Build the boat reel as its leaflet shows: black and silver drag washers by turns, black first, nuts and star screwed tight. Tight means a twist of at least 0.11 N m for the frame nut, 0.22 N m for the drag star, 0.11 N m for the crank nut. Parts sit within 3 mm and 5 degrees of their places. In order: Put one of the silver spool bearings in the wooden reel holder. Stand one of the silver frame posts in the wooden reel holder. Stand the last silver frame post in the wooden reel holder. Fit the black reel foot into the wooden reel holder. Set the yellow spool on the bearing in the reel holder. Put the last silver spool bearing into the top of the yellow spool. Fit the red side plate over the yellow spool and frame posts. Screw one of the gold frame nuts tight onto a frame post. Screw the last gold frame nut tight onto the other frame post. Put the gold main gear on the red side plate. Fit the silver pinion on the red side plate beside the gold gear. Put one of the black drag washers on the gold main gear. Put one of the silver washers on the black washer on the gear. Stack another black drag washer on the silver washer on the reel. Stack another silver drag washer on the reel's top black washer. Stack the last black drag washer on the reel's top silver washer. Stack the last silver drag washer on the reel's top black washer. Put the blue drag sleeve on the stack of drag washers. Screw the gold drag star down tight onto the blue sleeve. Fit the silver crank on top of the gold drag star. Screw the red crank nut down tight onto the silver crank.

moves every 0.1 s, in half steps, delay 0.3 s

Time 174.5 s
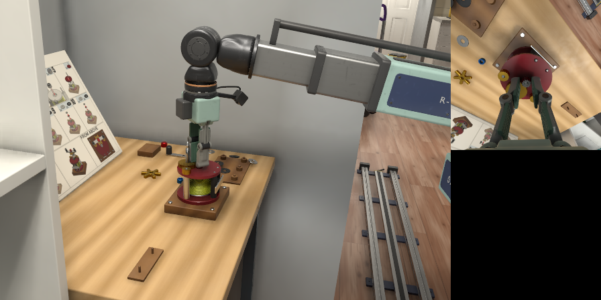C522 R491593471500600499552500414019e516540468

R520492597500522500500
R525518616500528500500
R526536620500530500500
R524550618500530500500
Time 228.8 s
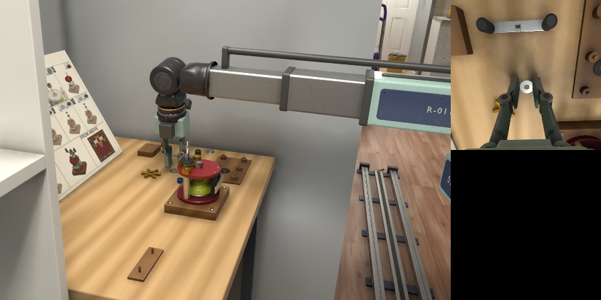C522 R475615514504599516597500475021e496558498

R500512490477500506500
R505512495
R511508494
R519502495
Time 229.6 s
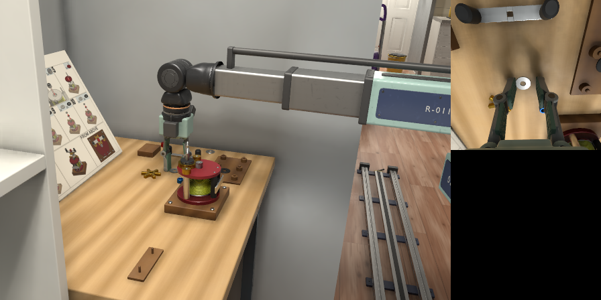C522 R476617512500600500597500475033e500559504

R534500492
R525500494
R519500495
R508502499
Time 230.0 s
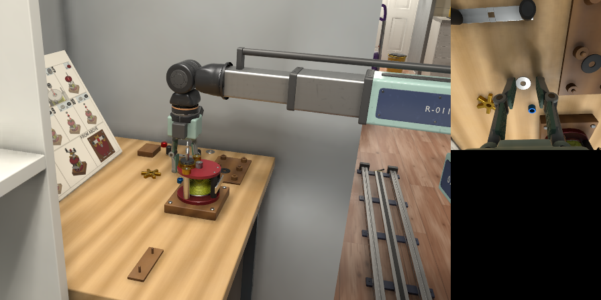C522 R482617510500600500597500475033e507559502

R500502502502500498500
R495502505511500498500
R496500510519500495500
R498500510523500494500
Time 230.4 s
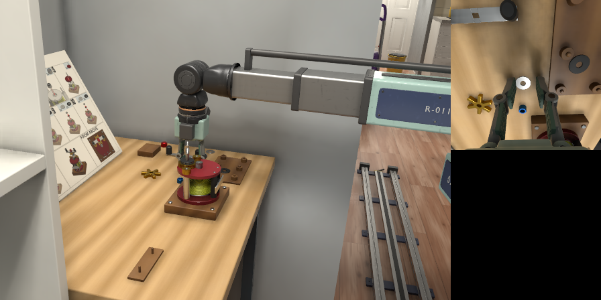C522 R485617509500600500597500475033e509559501

R500502510523500494500
R501502506517500497500
hold
hold
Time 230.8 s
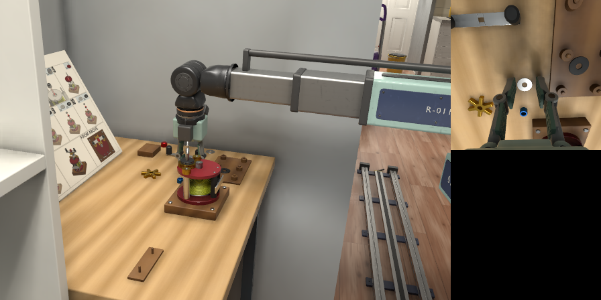C522 R485616510503599510597500475033e507559496

hold
R500504502502500500490
R500504502500500500490
R500504502500500500490
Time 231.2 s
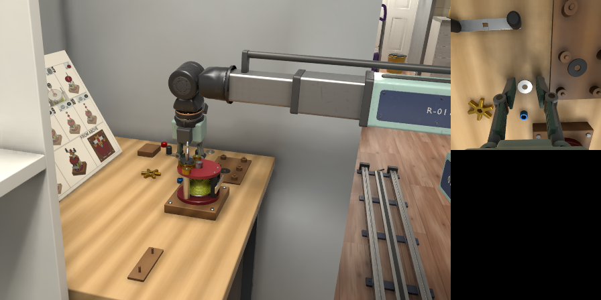C522 R485616511504599515597500475033e507560495

R498504502500500500492
hold
hold
hold
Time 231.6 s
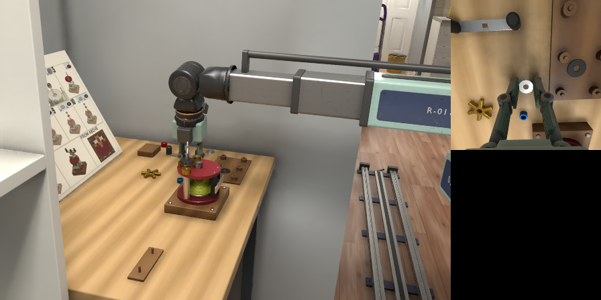C522 R485616511504599515597500475023e507560495

hold
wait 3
R498502500
R498500500
R498496500
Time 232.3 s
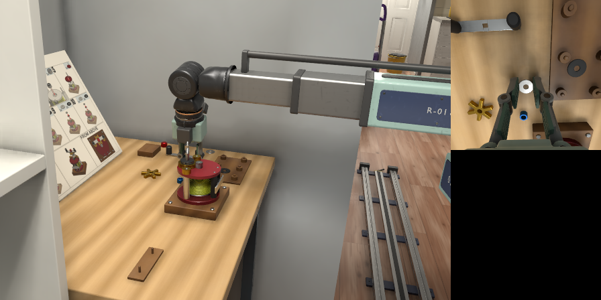C522 R485616511504599515597500475023e507560495

R498494500
R500488500
R500482500
R500484500
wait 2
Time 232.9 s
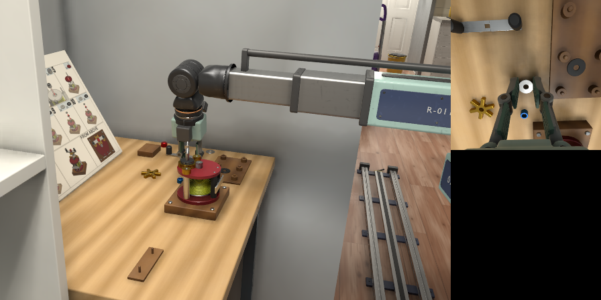C522 R485615511504599515597500475023e507559495

hold
R501478484500498500500
R500452465500494500500
R502426441500488500500
R504412428500484500500
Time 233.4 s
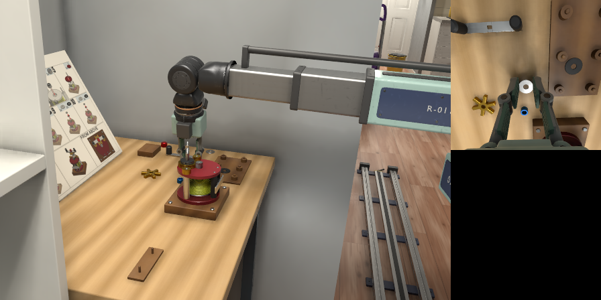C522 R485613511504599515597500475023e507556494

R504408417500482500500
R500504502500500500500
hold
hold
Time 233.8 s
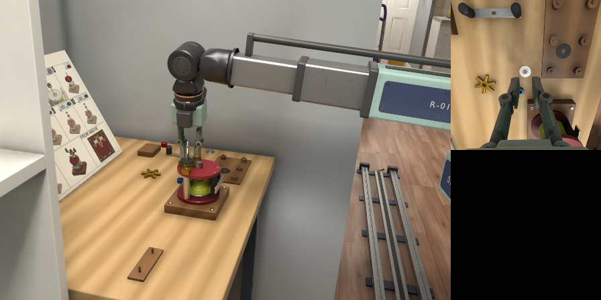C522 R485602502503599516598500481021e508548487

hold
hold
R500520512489518504513
R501540518481534507500
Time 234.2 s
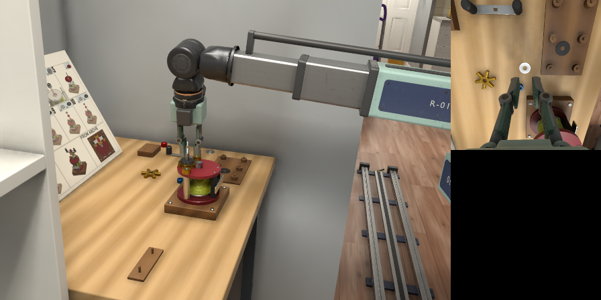C522 R485603503503599516598500481021e507548488

R500552522474542508500
R497550518477538506500
R498532510485524504500
R499516504
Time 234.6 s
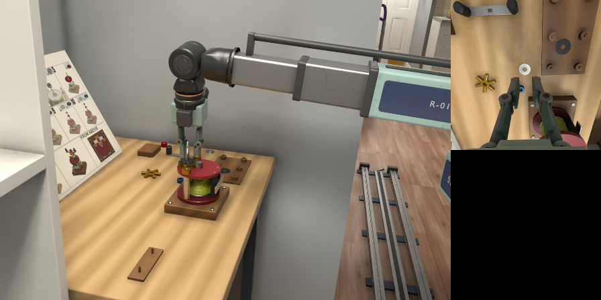C522 R485607504502600508595501469027e508552494

hold
hold
hold
hold
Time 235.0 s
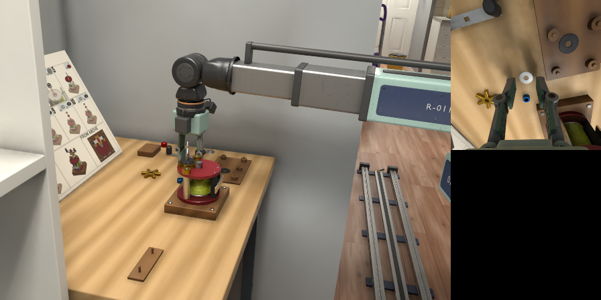C522 R485612506500600500590499456034e508555499

R500506500
R498514500500500502500
R498520500
R500522500
R500520500
R500514500
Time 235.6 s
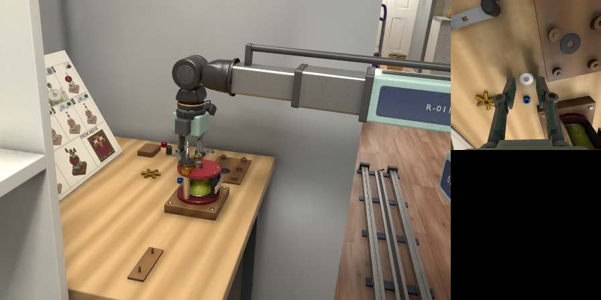C522 R485614506500600500590500456034e508556499

R493508503
R487502506
R480502509
R476502512
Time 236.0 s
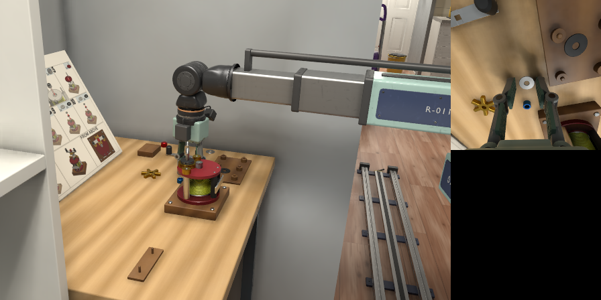C522 R485617506500600500590500456034e509559499

R473502514
R471502515
R471502515
R471502515
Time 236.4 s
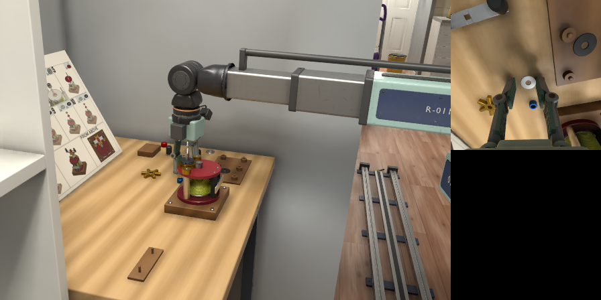C522 R481617508500600499590500456034e506559500

R471502513
R471502513
R478502508
R487502506
